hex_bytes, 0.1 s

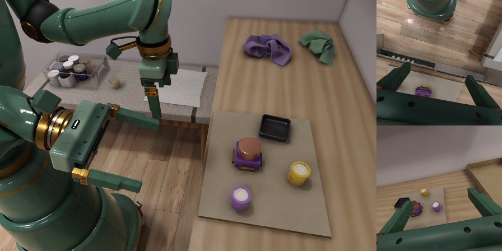R -84 326 240, 95 30 -13, -13 0 -99, 110. L -79 404 462, 0 100 0, 13 0 99, 110. Base. Camera 601, -3 74 67, 100 4 0

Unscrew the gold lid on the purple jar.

8008008008008008000008008008008008008000008BB831800
